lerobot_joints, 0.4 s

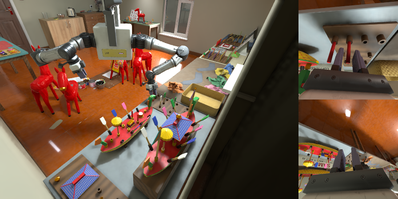R joints 80 42 -65 108 -79 99 150, 473 -158 1080, -13 24 -96, -99 -14 10, 20. L joints 79 70 -121 136 36 -74 117, 337 339 821, 28 20 -94, -58 82 0, 27. Torso joints 322. Base. Camera 1337 208 1552, -78 8 -62, 6 100 4
{"right_j1.pos": 79.6, "right_j2.pos": 41.9, "right_j3.pos": -65.2, "right_j4.pos": 108.5, "right_j5.pos": -78.9, "right_j6.pos": 99.5, "right_j7.pos": 150.4, "right_grip.pos": 21, "left_j1.pos": 78.9, "left_j2.pos": 69.8, "left_j3.pos": -121.0, "left_j4.pos": 135.8, "left_j5.pos": 35.5, "left_j6.pos": -73.9, "left_j7.pos": 117.0, "left_grip.pos": 29, "t1.pos": 322.0, "forward.pos": 0.0, "left.pos": 0.0, "turn_left.pos": 0.0}

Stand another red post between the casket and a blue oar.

{"right_j1.pos": 79.6, "right_j2.pos": 41.9, "right_j3.pos": -65.2, "right_j4.pos": 108.4, "right_j5.pos": -78.9, "right_j6.pos": 99.5, "right_j7.pos": 150.4, "right_grip.pos": 22, "left_j1.pos": 78.9, "left_j2.pos": 69.8, "left_j3.pos": -121.0, "left_j4.pos": 135.8, "left_j5.pos": 35.5, "left_j6.pos": -73.9, "left_j7.pos": 117.0, "left_grip.pos": 0, "t1.pos": 322.0, "forward.pos": 0.0, "left.pos": 0.0, "turn_left.pos": 0.0}
